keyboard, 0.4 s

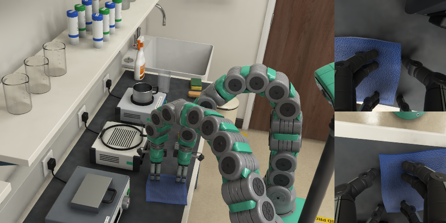R 136 1152 1303, -7 100 -5, -5 -6 -100, 39, tips 0 -29 146, 12 27 147, -12 27 147. L 31 1153 1308, 1 100 -6, 4 6 100, 40, tips 0 29 145, 12 -28 146, -12 -28 146. Camera 1170, 4 53 84, 100 -7 0

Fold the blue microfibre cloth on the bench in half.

R> s5 k1 x14 thumb 0 4 0 index 0 -5 0 middle 0 -5 0 L> s5 k1 x12 thumb 0 -2 0 index 0 4 0 middle 0 4 0
